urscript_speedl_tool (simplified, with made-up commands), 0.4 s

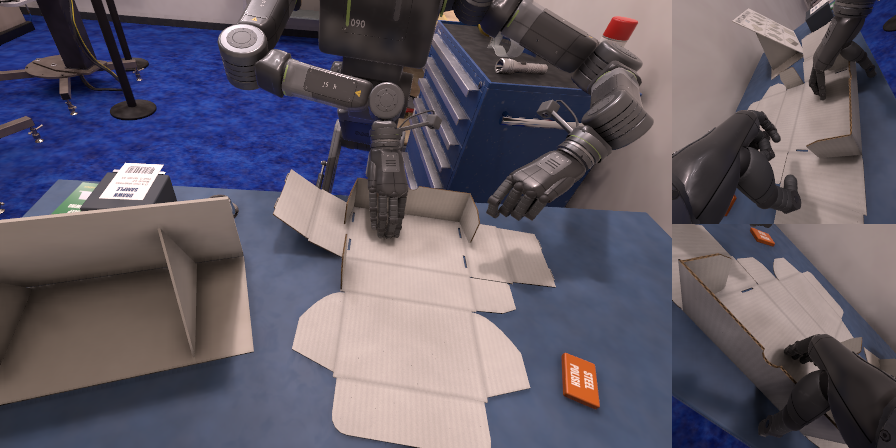R 148 486 553, 0 100 1, 12 1 -99, 96, tips 15 -8 123, 21 105 125, 4 107 125, -13 107 122, -28 104 102. L 343 406 472, -13 99 -6, 89 15 43, 31, tips 16 -14 110, 16 -78 108, 6 -44 74, -10 -40 66, -22 -39 59. Base. Camera 503, 5 69 72, 100 -8 0

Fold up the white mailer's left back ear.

right: speedl(in_tool([0.000, 0.000, 0.000, 0.00, 0.00, 0.00]), a=5)
right: rq_move(31)
right: set_thumb([0.002, 0.001, -0.001])
right: set_index([0.000, 0.000, 0.000])
right: set_middle([0.002, 0.002, 0.002])
right: set_ring([0.000, 0.000, 0.000])
right: set_little([0.000, 0.000, 0.000])
left: speedl(in_tool([-0.192, -0.040, 0.101, -0.01, -0.41, 0.18]), a=5)
left: rq_move(179)
left: set_thumb([0.002, -0.011, -0.007])
left: set_index([0.002, 0.011, -0.005])
left: set_middle([0.000, 0.000, 0.000])
left: set_ring([0.000, 0.000, -0.003])
left: set_little([0.000, 0.000, 0.000])
set_base([0.000, 0.000, 0.000])
